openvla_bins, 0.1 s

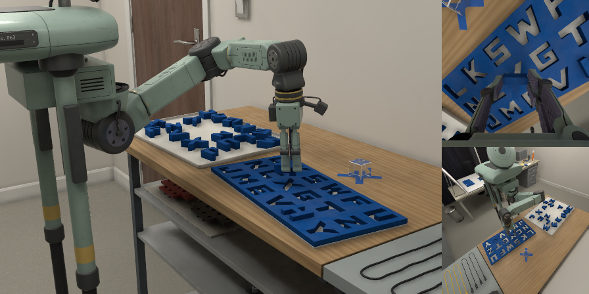R 169 30 1348, 10 94 34, -22 35 -91, 46. Base. Camera 517, -2 -95 -30

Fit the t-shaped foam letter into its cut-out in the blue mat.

138 134 109 126 105 119 95 128 128 128
